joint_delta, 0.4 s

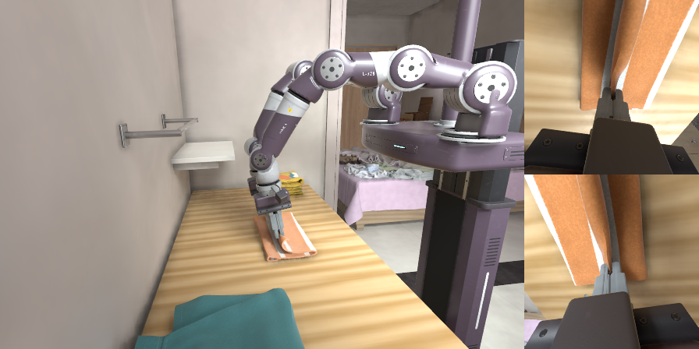R joints -7 61 23 67 0 39 -83, 480 -140 837, -17 -2 -98, 99 0 -17, 5. L joints -20 73 2 73 0 42 -71, 480 36 838, -17 6 -98, -99 0 17, 4. Torso joints 795. Base. Camera 627 756 1212, -14 -96 -26, -99 15 -3

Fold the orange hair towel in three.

R502564469437499543499499 L504557482431500542496496 B500500500
